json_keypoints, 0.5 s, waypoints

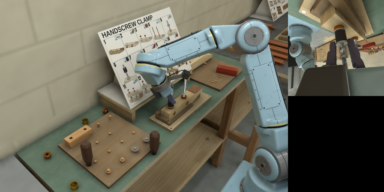R 450 53 98, -25 -45 -86, 86 -50 2, 25. Base. Camera 15 722 665, 54 -62 -57, -76 -65 0
{"arm": {"points": [479.7, 106.2, 201.1, 430.9, 63.8, 97.5, 469.5, 41.3, 98.2]}, "base": [0.0, 0.0, 0.000]}

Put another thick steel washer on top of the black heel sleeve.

{"arm": {"points": [480.1, 105.4, 198.9, 424.0, 67.0, 95.6, 475.6, 37.0, 96.0]}, "base": [0.0, 0.1, 0.000]}
